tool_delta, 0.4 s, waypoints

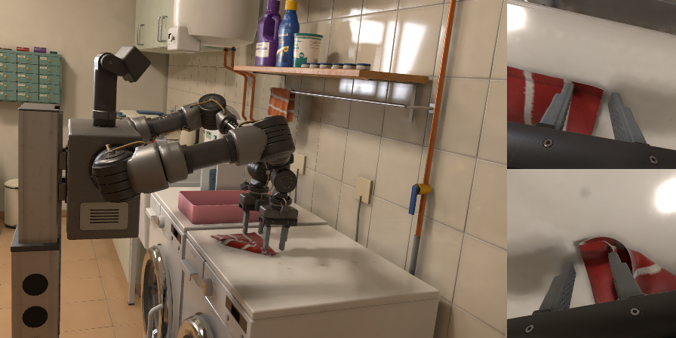R 104 500 1452, -5 100 -2, -94 -6 -35, 43. L 41 504 1610, -5 100 -2, 94 5 35, 46. Base. Camera 1375, 2 18 98, 100 -8 0

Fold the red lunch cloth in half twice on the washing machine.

R500500511500500500496 L501500507499500501496 B500500500
